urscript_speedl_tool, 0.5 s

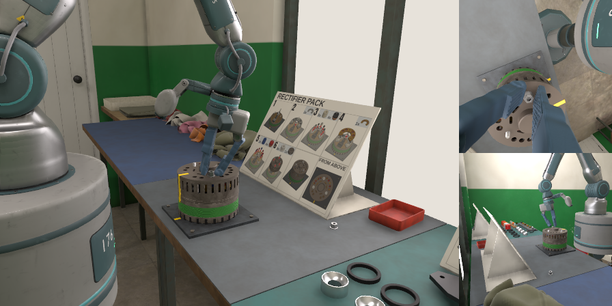R -49 259 781, -24 97 4, -96 -24 15, 16. Camera 399, 0 27 96, 100 0 0

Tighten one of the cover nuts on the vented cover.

speedl(in_tool([0.003, -0.007, 0.001, -0.01, 0.16, -0.68]), a=5)
rq_move(208)
